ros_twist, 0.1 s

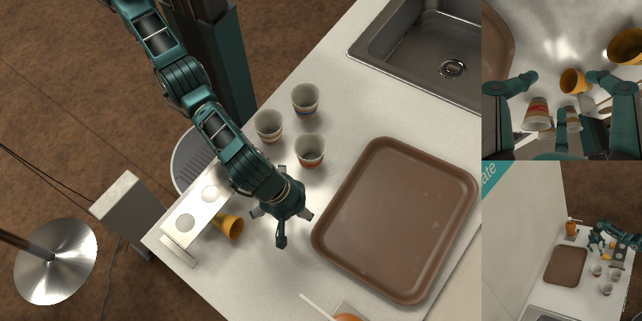R 226 577 987, -18 -26 -95, 12 -96 24, 84, tips 0 -50 153, 43 25 153, -43 25 153. Camera 467 841 1830, -28 -42 -86, -63 76 -17

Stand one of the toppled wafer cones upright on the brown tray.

twist: {linear: {x: 0.000, y: 0.000, z: 0.000}, angular: {x: 0.00, y: 0.00, z: 0.00}}
gripper: {position: 0.084}
thumb: {thumb_x: 0.000, thumb_y: 0.000, thumb_z: 0.000}
index: {index_x: 0.000, index_y: 0.000, index_z: 0.000}
middle: {middle_x: 0.000, middle_y: 0.000, middle_z: 0.000}
